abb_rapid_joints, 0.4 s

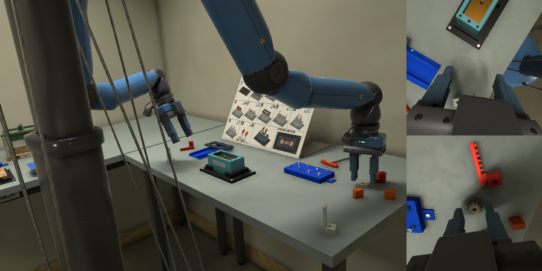R joints 22 19 59 0 -78 -27, 504 -384 831, 0 0 -100, 9 -100 0, 37. L joints 11 -14 110 24 -96 -88, 363 179 919, 8 -40 -91, -98 -19 0, 70. Torso joints 823. Base. Camera -410 -699 1238, 68 68 -27, 68 -72 -10
T_ROB_R: MoveAbsJ [21.6,19.1,58.9,-0.1,-78.1,-26.6], vmax, fine, tool0;
T_ROB_R: g_MoveTo 37.3;
T_ROB_L: MoveAbsJ [11.2,-13.7,109.7,24.1,-95.6,-87.6], vmax, fine, tool0;
T_ROB_L: g_MoveTo 70.1;
Set_torso [823.2];
Set_base [0.0,0.0,0.0];

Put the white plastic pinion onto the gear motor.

T_ROB_R: MoveAbsJ [21.6,20.2,54.5,-0.1,-74.8,-26.6], vmax, fine, tool0;
